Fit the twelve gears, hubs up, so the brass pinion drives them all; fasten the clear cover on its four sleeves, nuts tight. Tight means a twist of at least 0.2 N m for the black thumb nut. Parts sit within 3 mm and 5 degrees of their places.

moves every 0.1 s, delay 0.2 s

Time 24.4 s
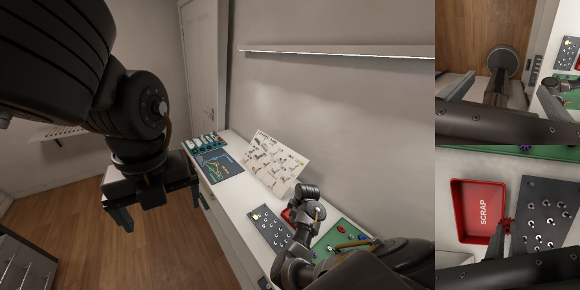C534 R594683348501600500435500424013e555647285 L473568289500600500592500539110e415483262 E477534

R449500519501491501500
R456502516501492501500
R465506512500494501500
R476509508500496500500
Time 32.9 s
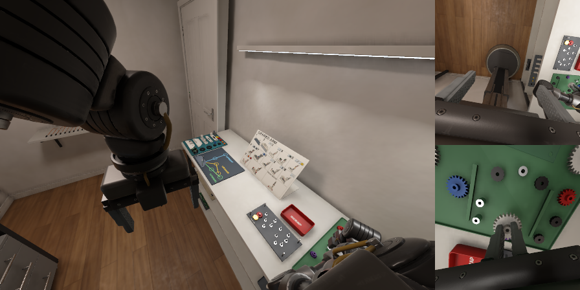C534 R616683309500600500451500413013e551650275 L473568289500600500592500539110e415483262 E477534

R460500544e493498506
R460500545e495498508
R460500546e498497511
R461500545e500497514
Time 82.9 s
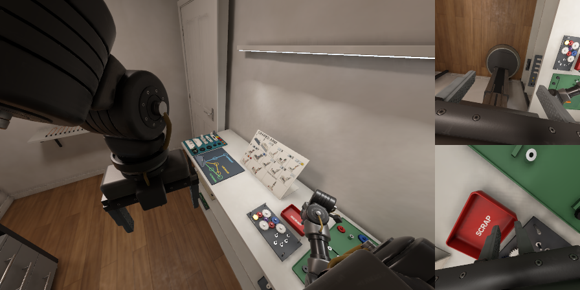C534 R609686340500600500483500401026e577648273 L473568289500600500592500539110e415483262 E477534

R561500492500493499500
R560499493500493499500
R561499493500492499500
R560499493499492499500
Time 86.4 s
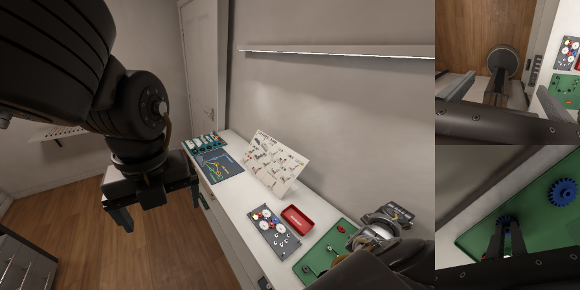C534 R679695331500600500512500401013e613624294 L473568289500600500592500539110e415483262 E477534

R496477500
R489482500
R481489500
R470495501500501500500
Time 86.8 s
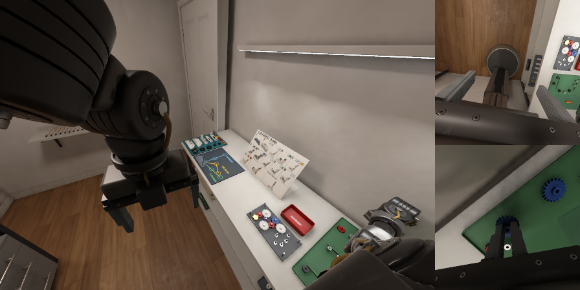C534 R679686332501600500512500401013e611626292 L473568289500600500592500539110e415483262 E477534

R460499501500502500500
R450500502500502501500
R444500502500502501500
R440501502499502501500
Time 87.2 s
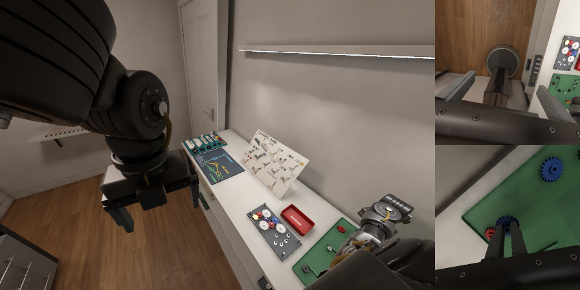C534 R667683332501600500511500401013e603633288 L473568289500600500592500539110e415483262 E477534

R440501502499502501500
R439501502500503501500e465518481
R440501502
R439501502500502500500
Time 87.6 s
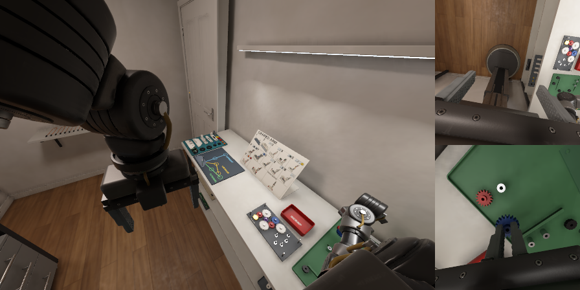C534 R647683333501600500508500400013e589643281 L473568289500600500592500539110e415483262 E477534

R439500502500502500500
R439501502500503501500
R438501503500503501500
R440501503500502501500
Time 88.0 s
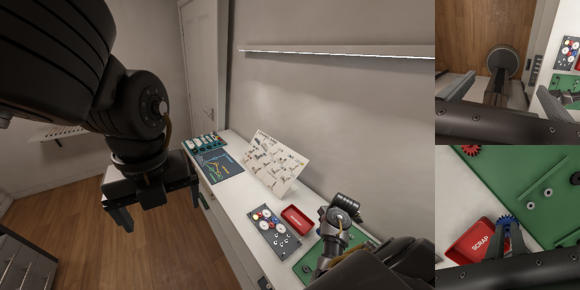C534 R620683334501600500505500400013e578648272 L473568289500600500592500539110e415483262 E477534

R439501502500502501500
R442501502500502501500
R446501502500502501500
R455503502500502500500
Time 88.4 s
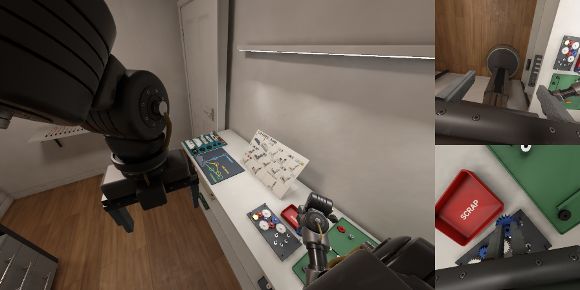C534 R595683335501600500501500400013e571650265 L473568289500600500592500539110e415483262 E477534

R464508501
R476511501500501501500
R486511501500501501500
R493507501
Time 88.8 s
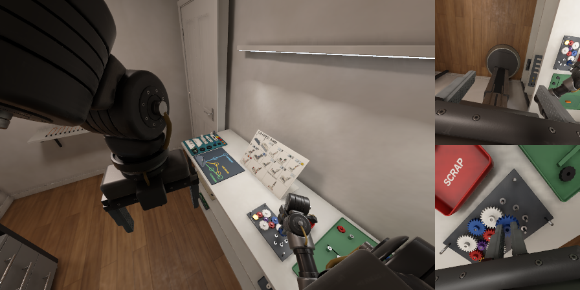C534 R577684335501600500499500400013e568651262 L473568289500600500592500539110e415483262 E477534

hold
hold
hold
R500501500500499500500
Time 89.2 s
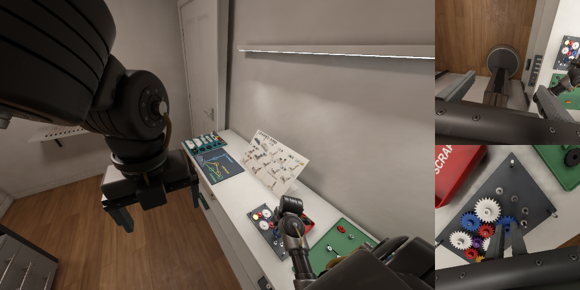C534 R572687335500600500498500400013e566651261 L473568289500600500592500539110e415483262 E477534

R500503500
R500503500
R500503500
R500506499
R500508499
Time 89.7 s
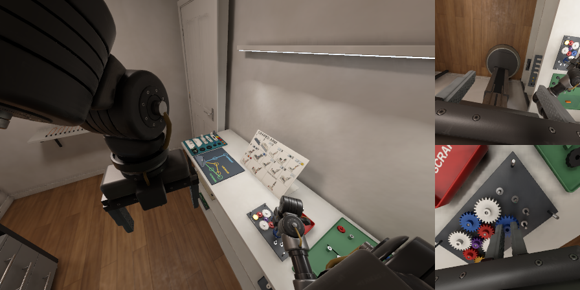C534 R572688336500600500499500400013e566651261 L473568289500600500592500539110e415483262 E477534

R500510500
R500509500
R500507500
R500504500
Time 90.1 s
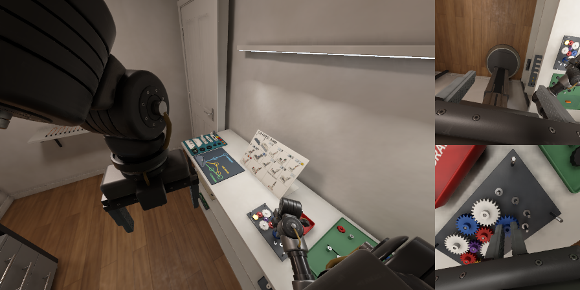C534 R572692336500600500499500400013e565651260 L473568289500600500592500539110e415483262 E477534

hold
hold
R500500500500500500510
R500500500500500500507
hold
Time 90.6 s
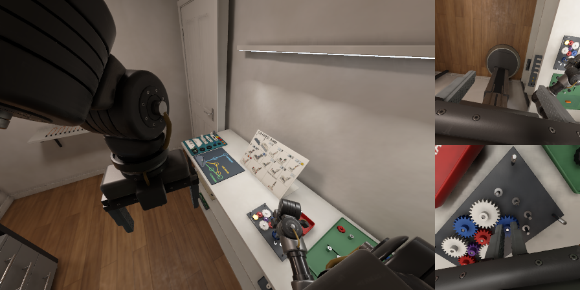C534 R572693336500600500499500400013e564651260 L473568289500600500592500539110e415483262 E477534

hold
hold
R500496500
R501492500
R505486500
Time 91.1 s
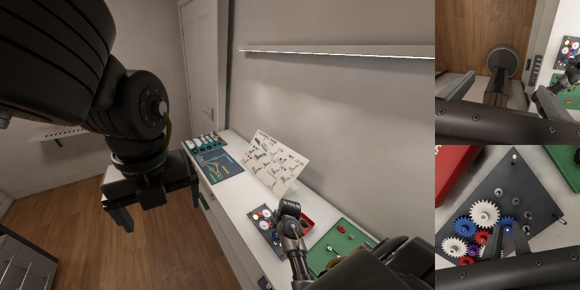C534 R572693336500600500499500400020e564651260 L473568289500600500592500539110e415483262 E477534

R510483500
R519485502500501500500
R528490503500501500506
R540495504500502500500
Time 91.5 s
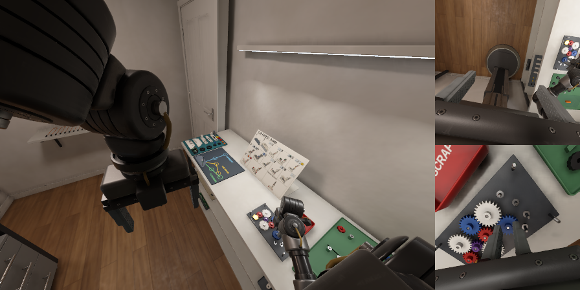C534 R574689335500600500499500400020e566651261 L473568289500600500592500539110e415483262 E477534

R549499504500503500500
R555500504500503500500
R558500505500503500500
R560500505500503499500
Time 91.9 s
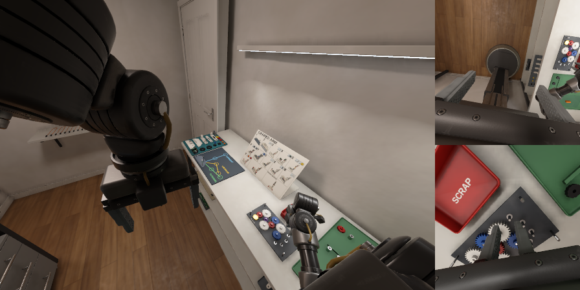C534 R590686337500600500496500400026e569650265 L473568289500600500592500539110e415483262 E477534

R560500506500503499500
R560499506500503499500
R561499506500503499500
R560499505500503499500
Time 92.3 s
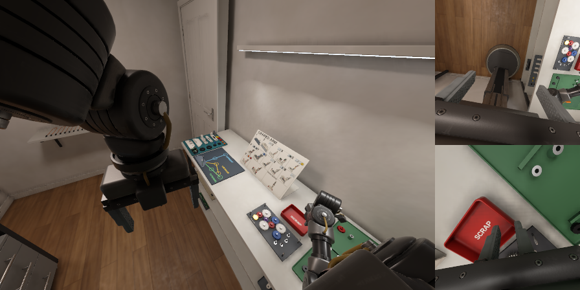C534 R613686339500600500492500400026e576648274 L473568289500600500592500539110e415483262 E477534

R560499505500503499500
R557499505500503499500
R553500505
R544504504500502499500
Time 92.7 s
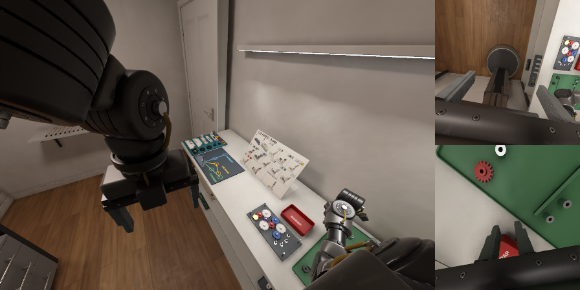C534 R638686341499600500488500401026e587642285 L473568289500600500592500539110e415483262 E477534

R535508503500502499500
R523509501
R514507501
R506504501
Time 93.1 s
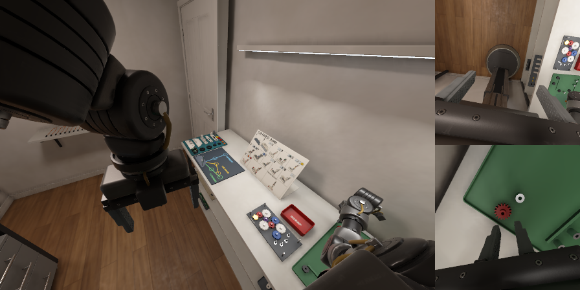C534 R655687343499600500485500401026e597634293 L473568289500600500592500539110e415483262 E477534

hold
hold
hold
R500502499
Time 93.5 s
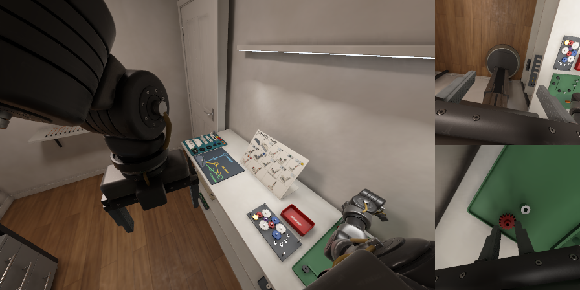C534 R660690343500600500484500401026e600632295 L473568289500600500592500539110e415483262 E477534

R500505499
R499510500
R499512500
R499511500
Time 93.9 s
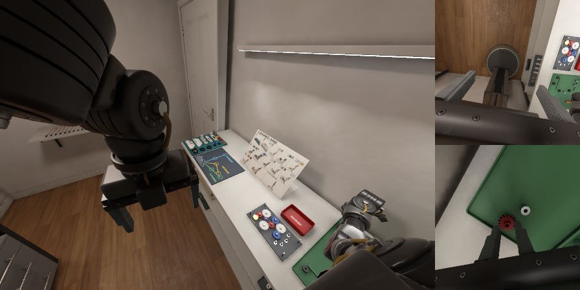C534 R660691343500600500484500401026e599633295 L473568289500600500592500539110e415483262 E477534

R500507500
R500504500
hold
hold
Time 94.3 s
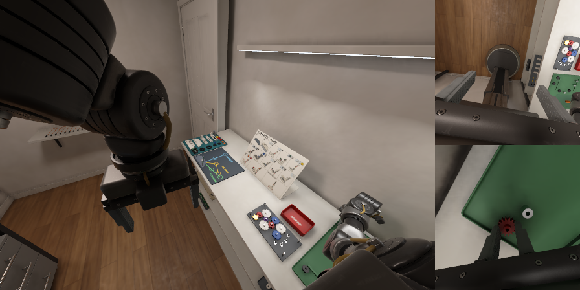C534 R660695343500600500484500401026e599632295 L473568289500600500592500539110e415483262 E477534

R500499500500501500474
hold
R500500500500500500500
hold
R499499499
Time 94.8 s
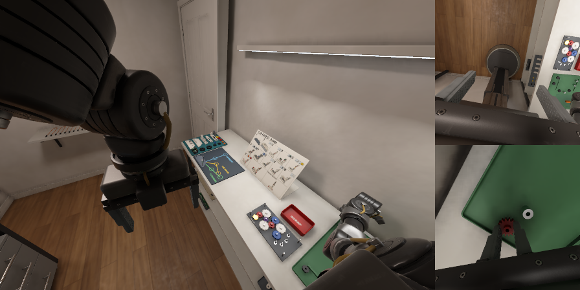C534 R660695343500600500483500401014e599632296 L473568289500600500592500539110e415483262 E477534

R499497500
R500492500
R500484500
R500478499
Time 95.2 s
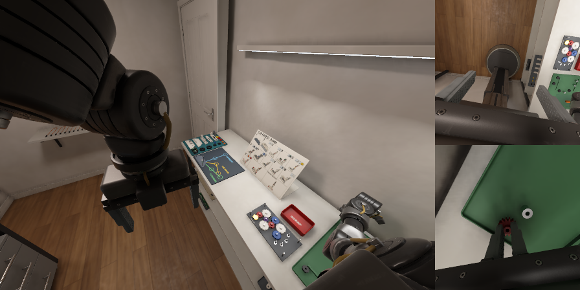C534 R659695343500600500484500401013e599632295 L473568289500600500592500539110e415483262 E477534

R498477499
R494479499
R485485498
R476492496500501500500
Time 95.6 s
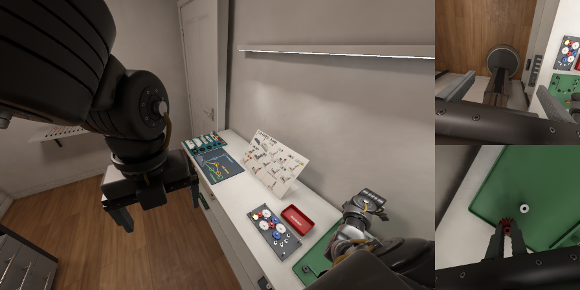C534 R659687343500600500484500401013e599633294 L473568289500600500592500539110e415483262 E477534

R465497493
R456499492500501501500
R448500491500502501500
R443500490
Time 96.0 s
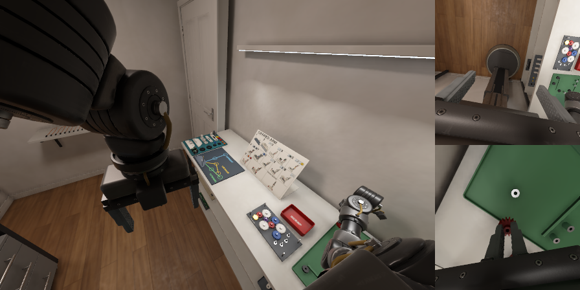C534 R650683342501600500483500401013e594638289 L473568289500600500592500539110e415483262 E477534

R441501489e470517471
R441501489500502501500e471514472
R441501489e475511472
R440501489499502500500e479509471
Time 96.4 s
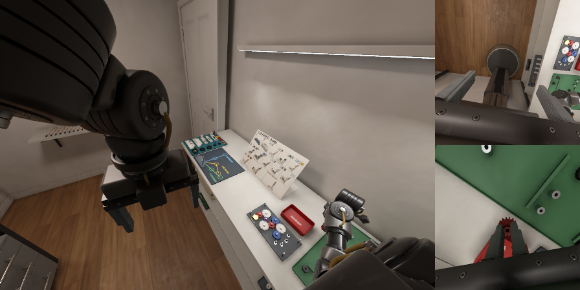C534 R628683338501600500481501402013e583645278 L473568289500600500592500539110e415483262 E477534

R440500489
R440500490500502501500
R441501490
R442501490500502501500
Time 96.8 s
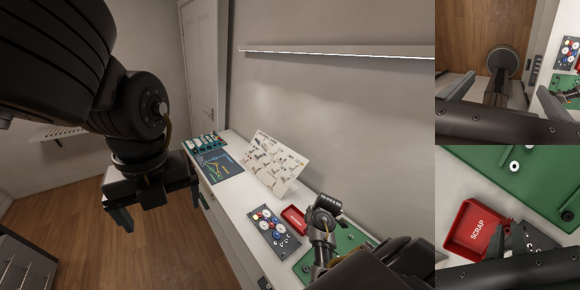C534 R604683333501600500479500402013e574649266 L473568289500600500592500539110e415483262 E477534

R447501490
R453502492
R464506494500501501500
R474510496
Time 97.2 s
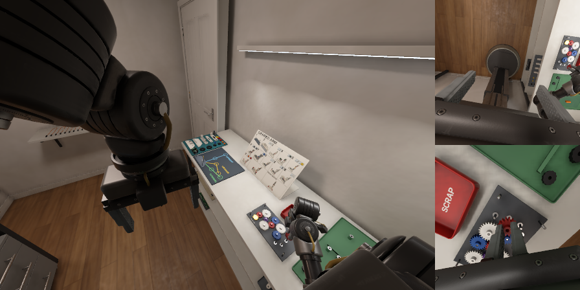C534 R581683329501600500476500403013e570651256 L473568289500600500592500539110e415483262 E477534

R484511497500501500500
R492509499
R497505500
hold
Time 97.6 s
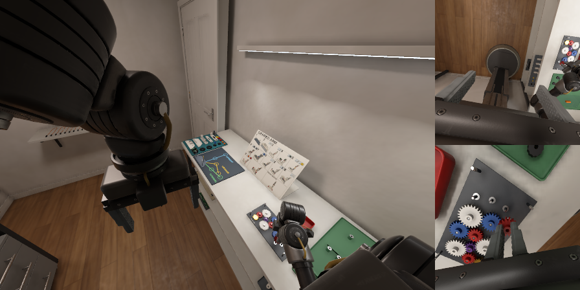C534 R569687327500600500475500403013e567651253 L473568289500600500592500539110e415483262 E477534

hold
hold
R501501500
R501502501500501500500
R501503501
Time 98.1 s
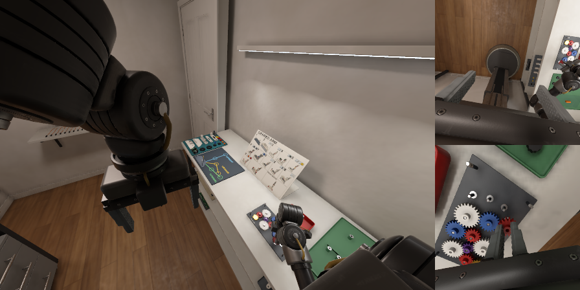C534 R568688327500600500475500403013e567651252 L473568289500600500592500539110e415483262 E477534

R500503500
R500506500
R500508500
R500509500
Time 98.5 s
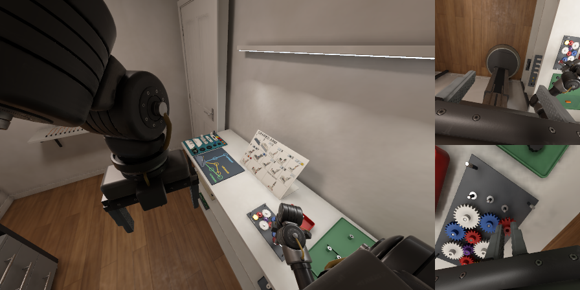C534 R569689327500600500474500403013e567651252 L473568289500600500592500539110e415483262 E477534

R500509500
R500507500
R500504500
hold
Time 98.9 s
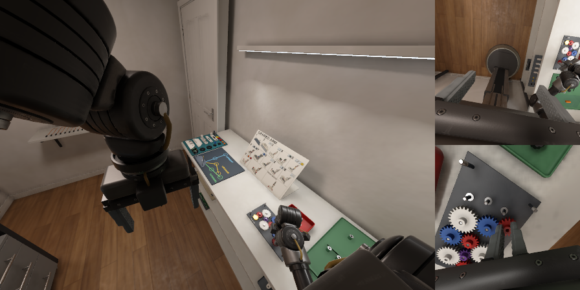C534 R569693327500600500474500403013e566651252 L473568289500600500592500539110e415483263 E477534

R500501500
hold
hold
hold
R500500500500500500510
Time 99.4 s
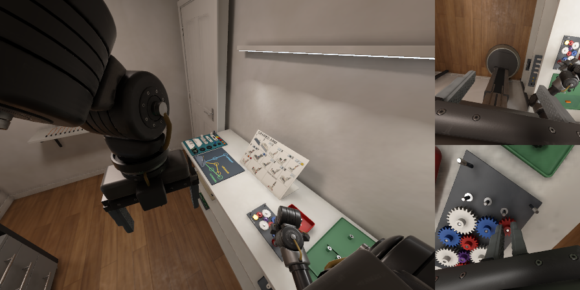C534 R569694327500600500474500403013e565651251 L473568289500600500592500539110e415483262 E477534

R500500500500500500507
hold
hold
R500498500
R500494500
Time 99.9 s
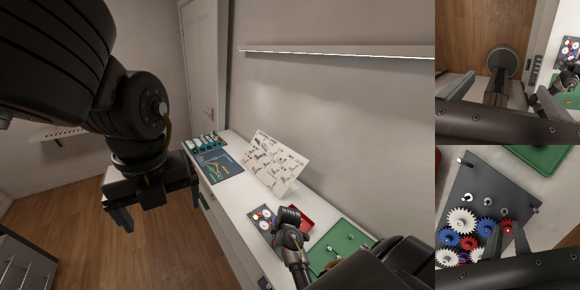C534 R569694327500600500474500403020e565651251 L473568289500600500592500539110e415483262 E477534

R501489499
R503483498500501500500
R509483495500502500500
R516487491500503500500
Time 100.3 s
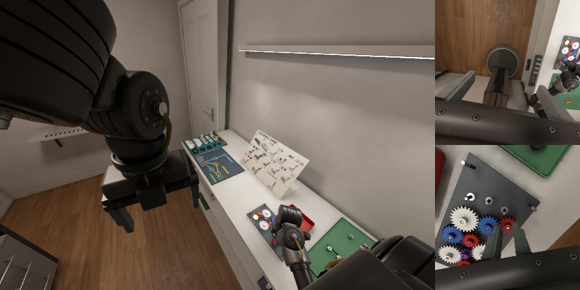C534 R569691327500600500474500403020e566651252 L473568289500600500592500539110e415483262 E477534

R517494490500503500500e496500493
R510498494e482502497
Re472502501
Re471501505
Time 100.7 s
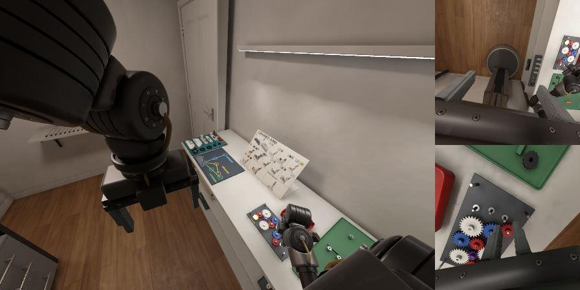C534 R574686325500600500471500404020e567651250 L473568289500600500592500539110e415483262 E477534

Re471500506
Re471500508
R501500499500501500506e473499509
R513500491500503500500
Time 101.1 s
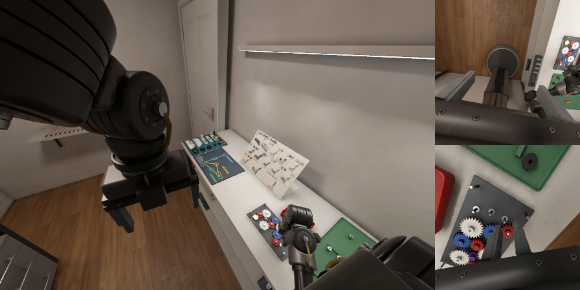C534 R575686324500600500471500404020e555651251 L473568289500600500592500539110e415483262 E477534

R529499481500506500500
R542500472500509500500
R547500467500511500500
R548500463500512500500
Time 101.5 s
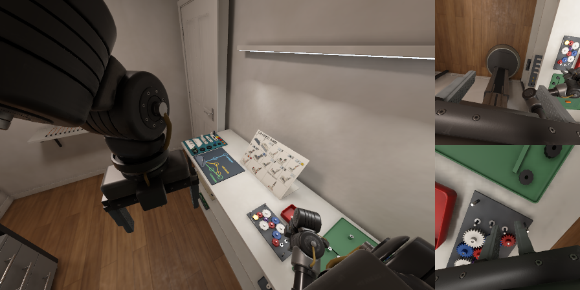C534 R582686319500600500465500406026e549651252 L473568289500600500592500539110e415483262 E477534

R546499461500512499500
R542500458499512499500
R539500454499511499500
R535500450499512499500
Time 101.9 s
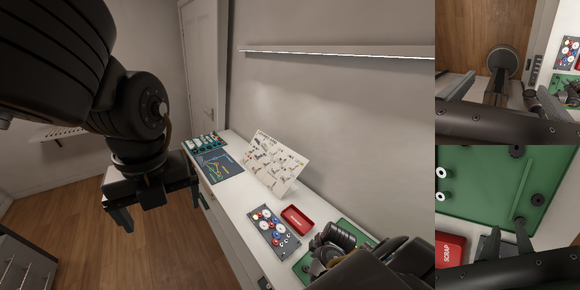C534 R599686306499600501452500412026e549651250 L473568289500600500592500539110e415483262 E477534

R530500447500512499500e497500494
R525500444500512500500e495499495
R520499443500512500500e495499498
R517499443499512499500e493500506
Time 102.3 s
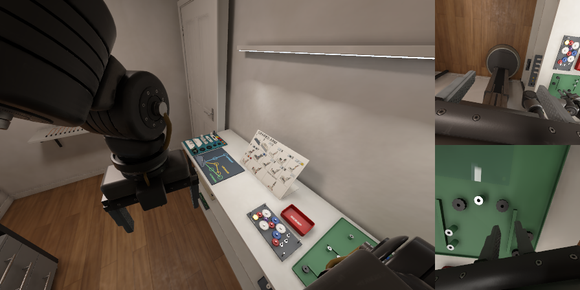C534 R614686284500600501437500423026e549651247 L473568289500600500592500539110e415483262 E477534

R513500442499511499500e495501507
R509501445499510500500e499500502
R507501451499509500500
R505504461499507500500
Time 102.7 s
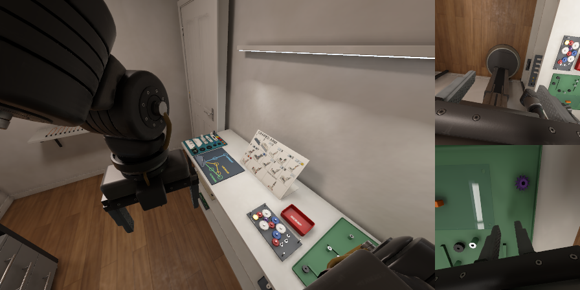C534 R620686260500600501425501434026e546651249 L473568289500600500592500539110e415483262 E477534

R504507470499505500500
R503509482499503500500
R502509491500502500500
hold
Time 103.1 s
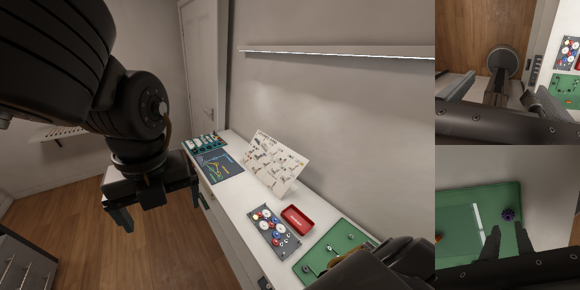C534 R622688246500600500420500441026e547651249 L473568289500600500592500539110e415483263 E477534

R500502500
hold
hold
R500502499
R500505500
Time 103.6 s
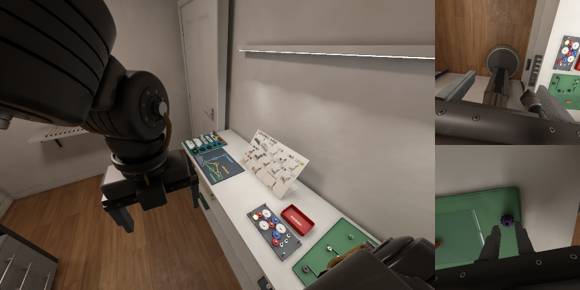C534 R622690244500600500419500442026e547651249 L473568289500600500592500539110e415483262 E477534

R500509500
R501512500
R501511499
R500507500
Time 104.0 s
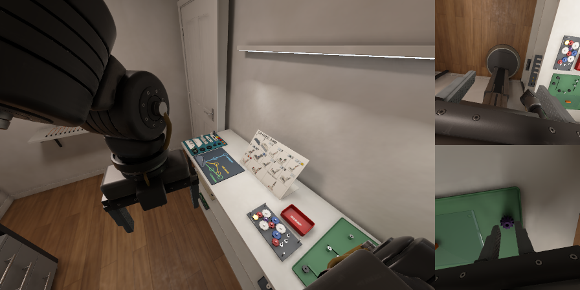C534 R623691244500600500419500442026e547651250 L473568289500600500592500539110e415483262 E477534

R500504500
hold
R500500500
R500499500499500499474
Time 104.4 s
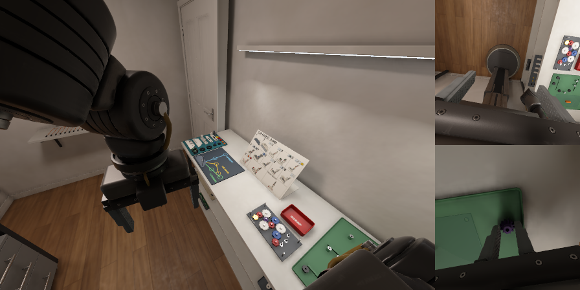C534 R623695244500600500419500442026e547651251 L473568289500600500592500539110e415483262 E477534

hold
R500500499500500500500
hold
R500500500
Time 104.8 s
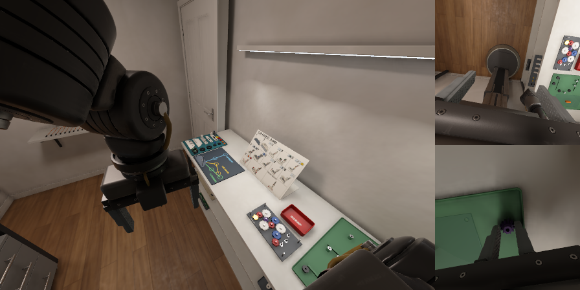C534 R623695244500600499419500442025e546651250 L473568289500600500592500539110e415483262 E477534

hold
hold
Re499501511
Re500501522
Re502501526
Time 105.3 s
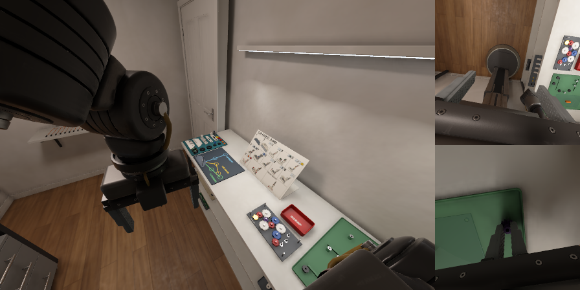C534 R623695244500600500419500442013e547651251 L473568289500600500592500539110e415483262 E477534

Re503500525
Re506500524
Re508499524
Re510499524
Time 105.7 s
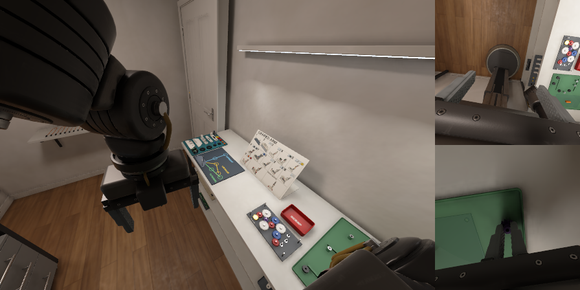C534 R623695244500600500419500442013e547651260 L473568289500600500592500539110e415483262 E477534

Re512498524
Re513498522
R500497500
R500493500
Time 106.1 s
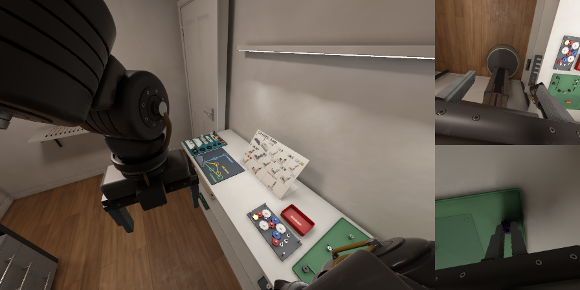C534 R623695244500600500419500442013e551651270 L473568289500600500592500539110e415483262 E477534

R500486500
R500479500
R499477503
R498478508
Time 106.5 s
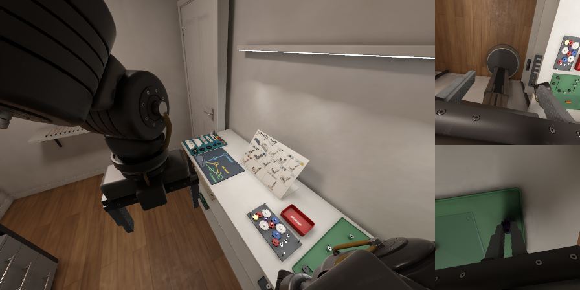C534 R623693244500600500419500442013e554650274 L473568289500600500592500539110e415483262 E477534

R497485517500498500500
R495491526500497500500
R491497538500497500500e484496512
R489498547500496500500e480495513
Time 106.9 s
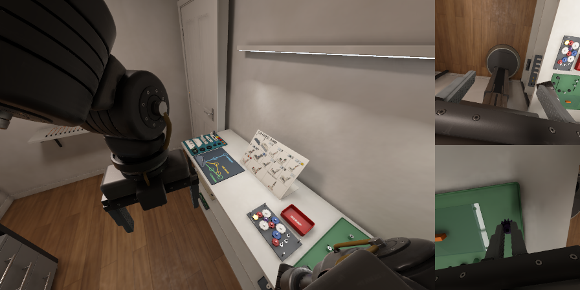C534 R622684247501600500419500441013e555649278 L473568289500600500592500539110e415483262 E477534

R486500553501495500500e477495511
R484500556501494500500e476495508
R480501557501494500500e475495506
R478500555501495500500e477495504
